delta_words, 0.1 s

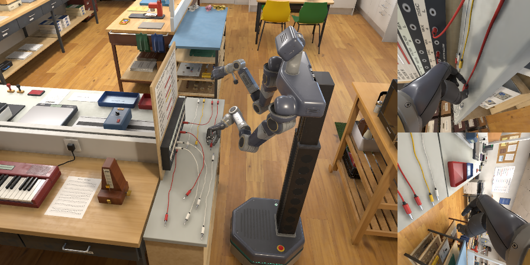R 112 1030 1958, -15 71 69, -98 0 -22, 12, tips 15 28 125, 15 66 125, 6 43 74, -10 40 66, -21 39 60. L 71 1211 1466, -17 71 -69, 99 12 -12, 5, tips 11 -34 123, 15 -65 126, 6 -43 75, -10 -40 66, -21 -39 59. Base. Camera 1222, 0 61 79, 100 1 0

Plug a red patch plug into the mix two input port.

R near 1 tipaway 0 close 1t500500500i500500500m500501500l501500499 L down 3 near 2 tipaway 0 close 1t504500502i501505500m500500500r500500500l500500500 B500500500
